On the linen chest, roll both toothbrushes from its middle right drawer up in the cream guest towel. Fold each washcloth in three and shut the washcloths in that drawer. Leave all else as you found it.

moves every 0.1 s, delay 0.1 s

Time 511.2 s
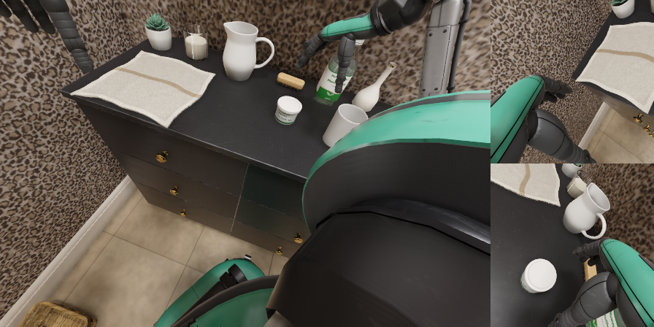C554 R556554359500600501435499576096t515488623i521606624m504606625r487607622l472604602e600569297 L449535321500600499565499424096t515512623i521394624m504394625r487393622l472396602e414529248 E458546

hold
E490494
E464480
E430460
E401443
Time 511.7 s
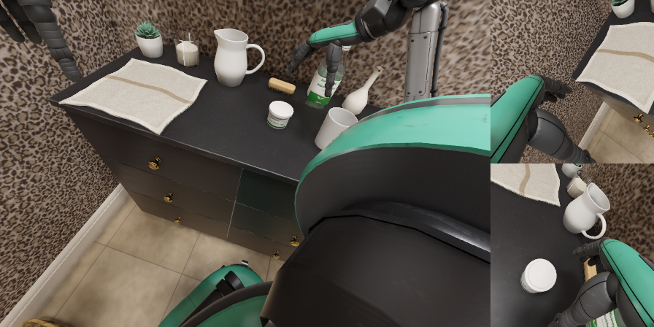C552 R546555362500600501430499571096t515488623i521606624m504606625r487607622l472604602e595570303 L443536316500600499570499429096t515512623i521394624m504394625r487393622l472396602e413529241 E454544

E386434
E392438
E418452
hold
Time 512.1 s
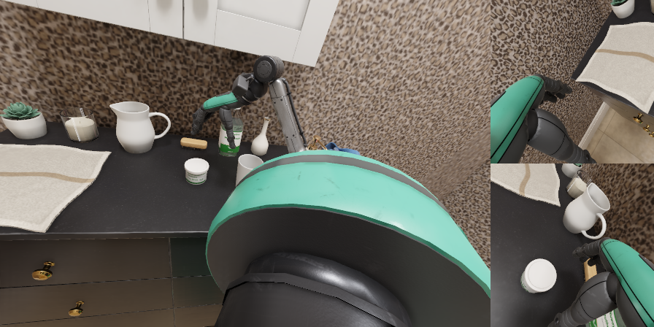C532 R486561366499600501406499533096t515488623i521606624m504606625r487607622l472604602e556576334 L413542279501600500594499466096t515512623i521394624m504394625r487393622l472396602e419535199 E429529

hold
hold
hold
hold
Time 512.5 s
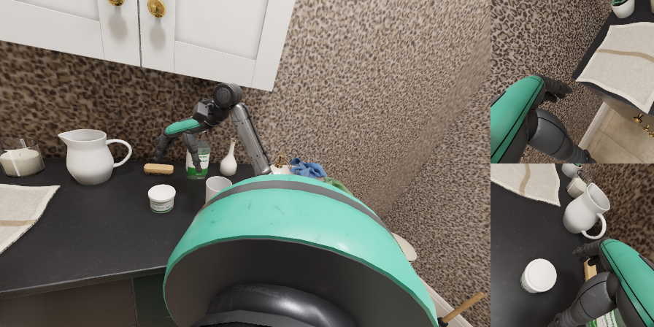C527 R471563363499600501402499522096t515488623i521606624m504606625r487607622l472604602e544578339 L409544268501600500597499478096t515512623i521394624m504394625r487393622l472396602e424537189 E422525

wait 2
E503501
E516502
E537503
E563504
E589506
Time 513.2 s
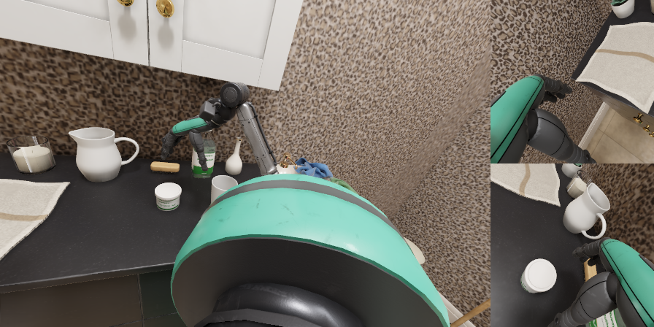C528 R478562364499600501404499527096t515488623i521606624m504606625r487607622l472604602e549578337 L411543273501600500596499472096t515512623i521394624m504394625r487393622l472396602e422537193 E425525

E614508
E636510
E654511
E668512
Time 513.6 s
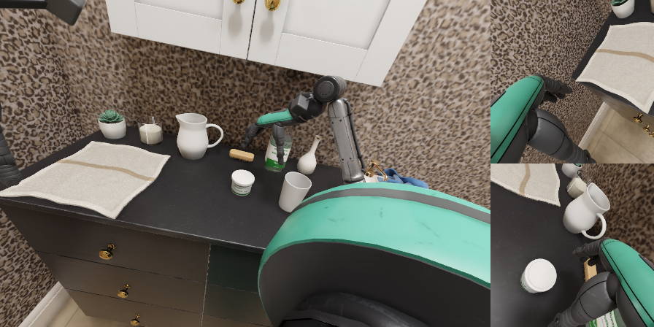C534 R536560362500600501424499565096t515488623i521606624m504606625r487607622l472604602e590576307 L437541308501600499576499435096t515512623i521394624m504394625r487393622l472396602e414535230 E450527

E678512
E684513
E685513
E681513
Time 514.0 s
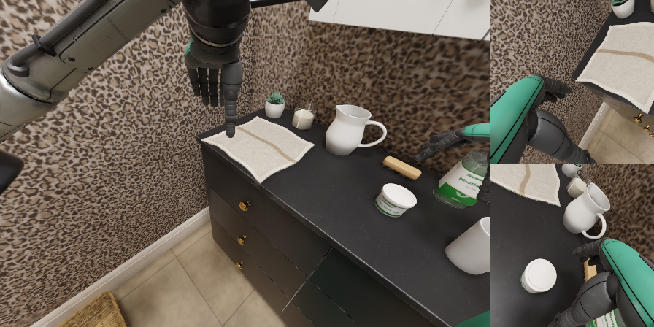C542 R616558307500600501486499599096t515488623i521606624m504606625r487607622l472604602e619573230 L505539331500600499514499401096t515512623i521394624m504394625r487393622l472396602e436533289 E491530

E673512
E660511
E643510
E622508
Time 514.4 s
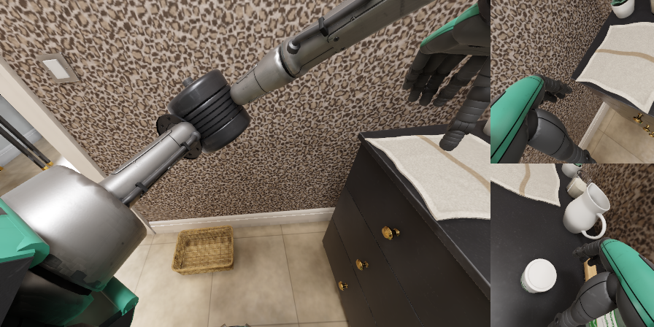C543 R639558212501600500556499583096t515488623i521606624m504606625r487607622l472604602e590573152 L573539303500600499444499417096t515512623i521394624m504394625r487393622l472396602e493533318 E534533

E598507
E572505
E544503
hold
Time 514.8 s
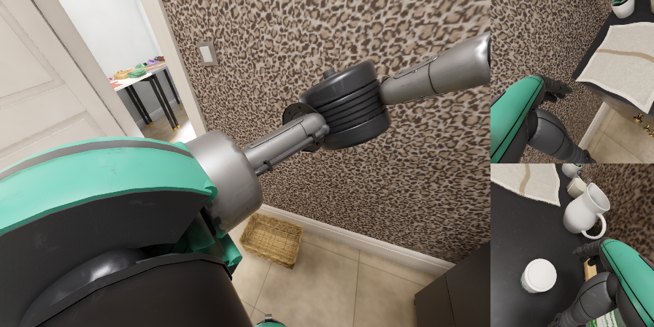C540 R616559153501600500587499549096t515488623i521606624m504606625r487607622l472604602e546574121 L598540264499600500413499451096t515512623i521394624m504394625r487393622l472396602e533534313 E561535

hold
hold
hold
hold
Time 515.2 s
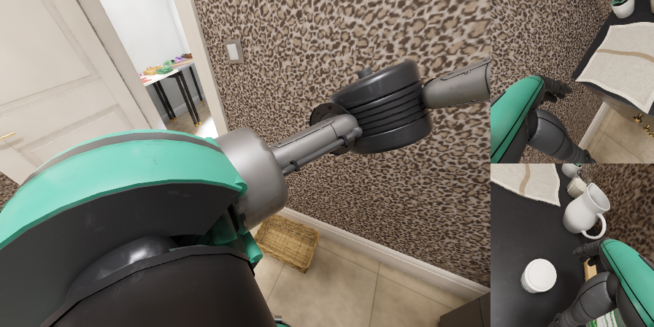C539 R609559144501600500590499543096t515488623i521606624m504606625r487607622l472604602e537575118 L600540257499600500409499458096t515512623i521394624m504394625r487393622l472396602e540534310 E565535

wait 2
B498504500
B493512500
B487521500
B482530500
B478538500
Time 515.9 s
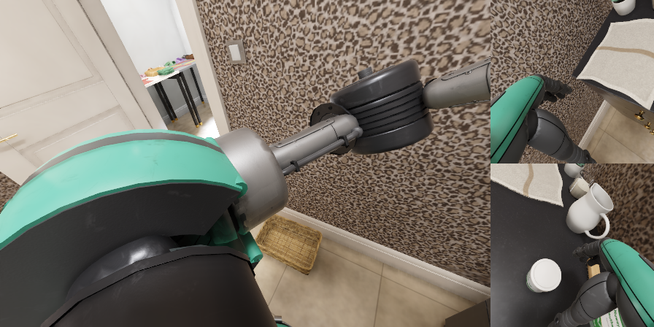C539 R609560144500600500591500543096t515488623i521606624m504606625r487607622l472604602e536575119 L600541257499600500409499458096t515512623i521394624m504394625r487393622l472396602e539534311 E565535

B475544500
R499499501 B473547500
B472548500
B472548500
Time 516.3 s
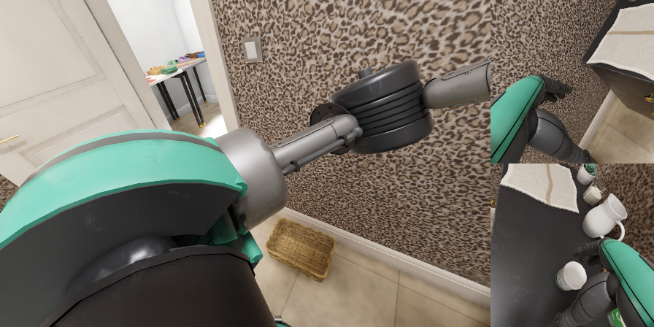C539 R609559144501600500590499543096t515488623i521606624m504606625r487607622l472604602e537575118 L600540257499600500409499458096t515512623i521394624m504394625r487393622l472396602e540534310 E565535

B474545500
B477540500
B481533500
B486524500
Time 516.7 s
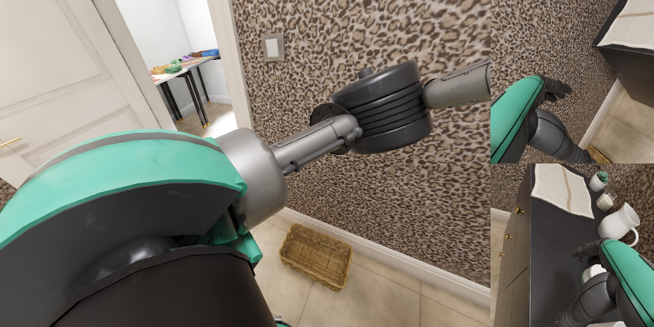C540 R610559144501600500590499543096t515488623i521606624m504606625r487607622l472604602e538575118 L601540257500600500409499458096t515512623i521394624m504394625r487393622l472396602e540534310 E565535

B492514500
B496506499
B498501493
L501500499 B498500484
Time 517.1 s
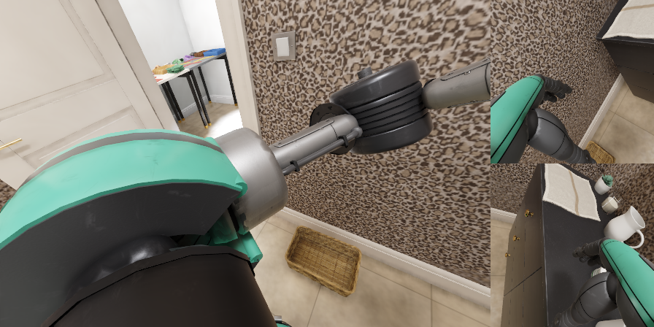C540 R609559144501600500590499543096t515488623i521606624m504606625r487607622l472604602e538575118 L601540257500600500409499458096t515512623i521394624m504394625r487393622l472396602e540534310 E565535

B497501474
B496502465
B494501456
B493502448
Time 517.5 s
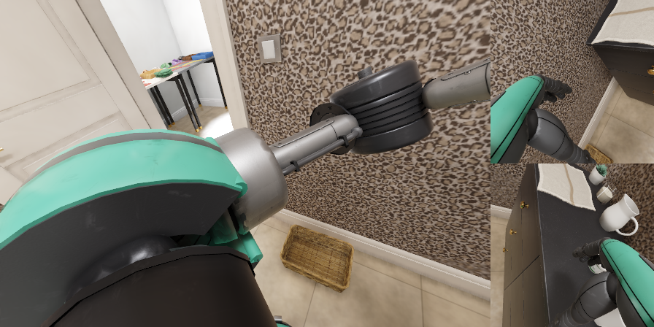C539 R609559144501600500590499543096t515488623i521606624m504606625r487607622l472604602e537575118 L600540257499600500409499458096t515512623i521394624m504394625r487393622l472396602e540534310 E565535

B492502440
B492503433
B491503427
B490503422
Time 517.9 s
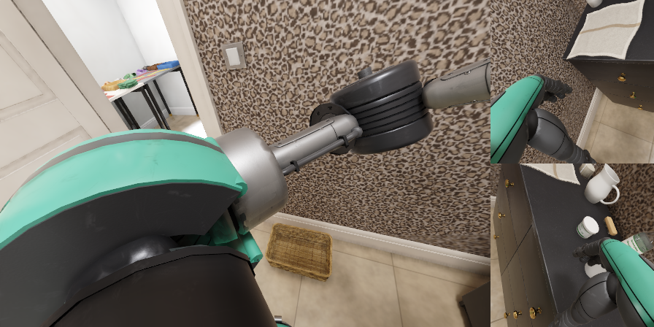C539 R609559144501600500590499543096t515488623i521606624m504606625r487607622l472604602e537575118 L600540257499600500409499458096t515512623i521394624m504394625r487393622l472396602e540534310 E565535

B489503419
B489504417
B489504415
B489504415
